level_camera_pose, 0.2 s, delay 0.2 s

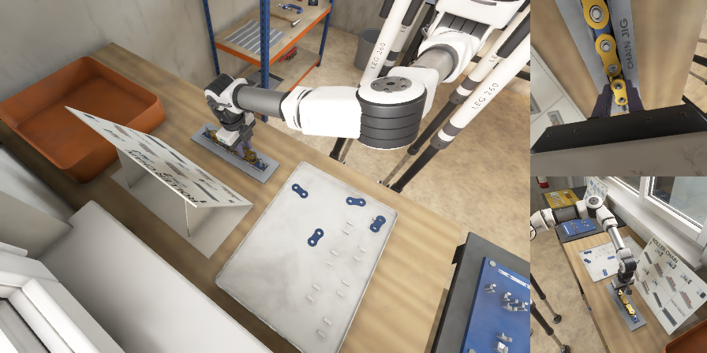R -62 617 464, 16 99 1, 57 -10 81, 25. Base. Camera 1473, 0 86 51, 100 0 0
R484654366516599501557490581025 B500500500

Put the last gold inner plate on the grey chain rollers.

R485655366511599495558498582000
